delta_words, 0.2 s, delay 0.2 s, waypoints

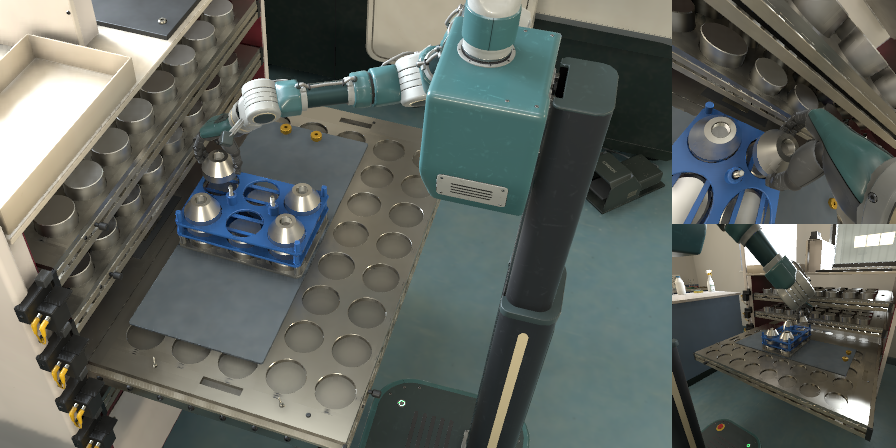R -239 1234 1331, -1 100 0, -89 -1 46, 68, tips 15 5 125, 24 89 126, 6 87 125, -10 43 56, -22 42 51. Base. Camera 1394, 1 73 68, 100 -1 0

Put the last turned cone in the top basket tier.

R left 1 down 18 away 1 cw 1 close 15t503536495i498482498m500486498r500500500l500500500 B501501500
